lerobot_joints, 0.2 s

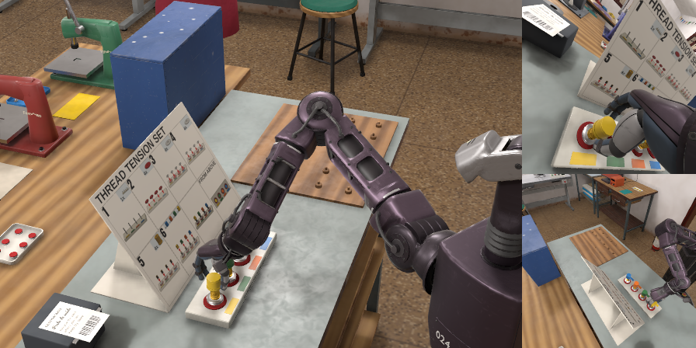R joints 11 115 -34 127 60 -71 117, 324 -472 85, 0 1 -100, 25 -97 -1, 42, tips 12 12 104, 20 67 105, 5 67 105, -8 34 50, -18 34 45. Torso joints 606. Base. Camera 860 537 1127, -45 -69 -57, -83 56 -2
{"j1.pos": 10.9, "j2.pos": 115.2, "j3.pos": -33.7, "j4.pos": 127.0, "j5.pos": 60.2, "j6.pos": -70.9, "j7.pos": 117.3, "grip.pos": 52, "thumb_x.pos": 11.5, "thumb_y.pos": 11.9, "thumb_z.pos": 103.9, "index_x.pos": 20.4, "index_y.pos": 66.8, "index_z.pos": 105.1, "middle_x.pos": 5.0, "middle_y.pos": 66.5, "middle_z.pos": 104.9, "ring_x.pos": -7.9, "ring_y.pos": 33.6, "ring_z.pos": 50.2, "little_x.pos": -18.2, "little_y.pos": 33.7, "little_z.pos": 44.7, "t1.pos": 606.2, "forward.pos": 0.0, "left.pos": 0.0, "turn_left.pos": 0.0}

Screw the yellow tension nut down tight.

{"j1.pos": 10.8, "j2.pos": 115.1, "j3.pos": -33.6, "j4.pos": 127.0, "j5.pos": 60.2, "j6.pos": -70.9, "j7.pos": 117.3, "grip.pos": 56, "thumb_x.pos": 12.7, "thumb_y.pos": 9.9, "thumb_z.pos": 103.8, "index_x.pos": 20.4, "index_y.pos": 67.7, "index_z.pos": 105.0, "middle_x.pos": 5.0, "middle_y.pos": 67.5, "middle_z.pos": 104.9, "ring_x.pos": -7.9, "ring_y.pos": 33.6, "ring_z.pos": 53.2, "little_x.pos": -17.4, "little_y.pos": 33.1, "little_z.pos": 47.3, "t1.pos": 606.2, "forward.pos": -0.1, "left.pos": -0.1, "turn_left.pos": 0.0}
